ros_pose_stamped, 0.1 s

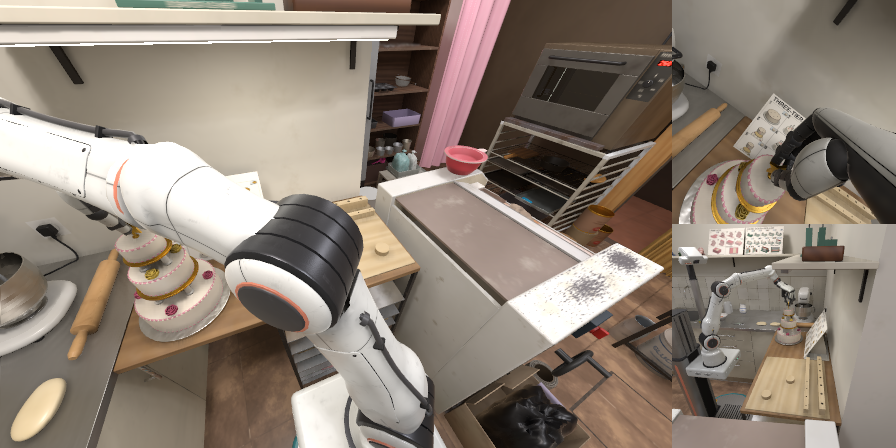R 561 450 1254, 4 1 -100, 100 2 4, 2, tips 22 51 177, 34 75 178, 9 74 178, -14 61 79, -31 60 73. Base. Camera 20 129 1599, 70 -26 -66, -35 -94 0
pose: {position: {x: 0.5606, y: 0.4504, z: 1.2540}, orientation: {x: 0.699, y: 0.715, z: 0.018, w: 0.013}}
gripper: {position: 0.0018}
thumb: {thumb_x: 0.0217, thumb_y: 0.0515, thumb_z: 0.1766}
index: {index_x: 0.0338, index_y: 0.0747, index_z: 0.1784}
middle: {middle_x: 0.0089, middle_y: 0.0745, middle_z: 0.1783}
ring: {ring_x: -0.0145, ring_y: 0.0611, ring_z: 0.0793}
little: {little_x: -0.0313, little_y: 0.0597, little_z: 0.0725}
base: {forward: 0.0000, left: 0.0000, turn_left: 0.000}

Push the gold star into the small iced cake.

pose: {position: {x: 0.5603, y: 0.4501, z: 1.2523}, orientation: {x: 0.699, y: 0.715, z: 0.018, w: 0.013}}
gripper: {position: 0.0000}
thumb: {thumb_x: 0.0225, thumb_y: 0.0595, thumb_z: 0.1744}
index: {index_x: 0.0331, index_y: 0.0711, index_z: 0.1769}
middle: {middle_x: 0.0081, middle_y: 0.0703, middle_z: 0.1767}
ring: {ring_x: -0.0148, ring_y: 0.0616, ring_z: 0.0789}
little: {little_x: -0.0307, little_y: 0.0596, little_z: 0.0726}
base: {forward: 0.0000, left: -0.0001, turn_left: 0.000}
